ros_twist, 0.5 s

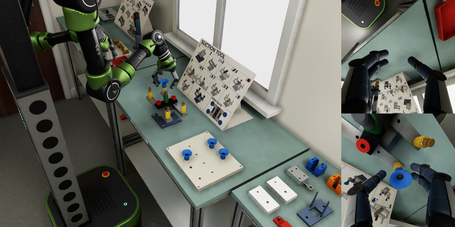R 459 -106 141, -6 7 -100, -64 76 9, 52, tips 0 -35 145, 12 34 146, -12 34 146. L 319 165 188, 26 -6 -96, 68 72 14, 42, tips 0 30 145, 12 -29 146, -12 -29 146. Base. Camera -213 -1152 970, 43 64 -63, 83 -56 -1

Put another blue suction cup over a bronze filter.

right_twist: {linear: {x: 0.003, y: -0.062, z: 0.174}, angular: {x: -0.01, y: 0.00, z: 0.00}}
right_gripper: {position: 0.052}
right_thumb: {thumb_x: 0.000, thumb_y: 0.000, thumb_z: 0.000}
right_index: {index_x: 0.000, index_y: 0.000, index_z: 0.000}
right_middle: {middle_x: 0.000, middle_y: 0.000, middle_z: 0.000}
left_twist: {linear: {x: 0.000, y: 0.000, z: 0.000}, angular: {x: 0.00, y: 0.00, z: 0.00}}
left_gripper: {position: 0.042}
left_thumb: {thumb_x: 0.000, thumb_y: 0.000, thumb_z: 0.000}
left_index: {index_x: 0.000, index_y: 0.000, index_z: 0.000}
left_middle: {middle_x: 0.000, middle_y: 0.000, middle_z: 0.000}
cmd_vel: {linear: {x: 0.000, y: 0.000}, angular: {z: 0.000}}
